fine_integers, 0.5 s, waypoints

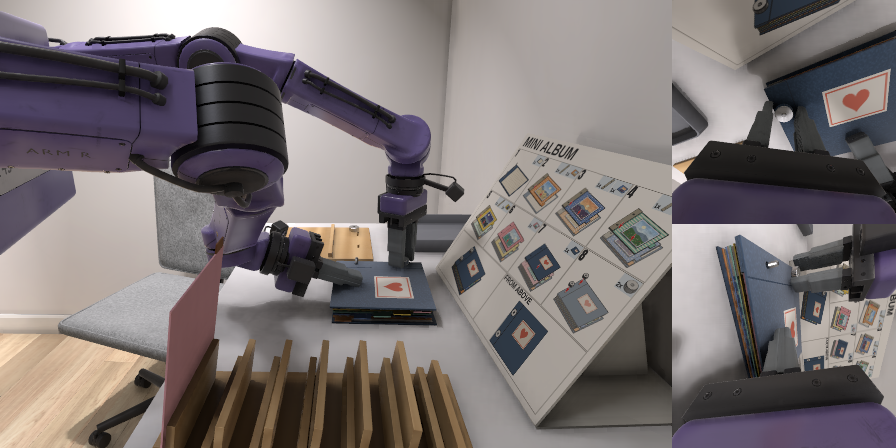R 544 65 42, 93 -9 -37, 37 -4 93, 0. L 655 123 46, 0 0 -100, -76 -65 0, 32. Base. Camera 342 -581 348, 25 92 -30, 97 -26 0
54386,6479,4213,15354,13979,9528,0,65492,12263,4560,28485,-13171,-61,3181,0,0,0

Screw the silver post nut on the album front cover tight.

54357,6487,4109,15378,14015,9499,0,65521,12252,4550,28635,-12825,-55,2756,0,1,-1
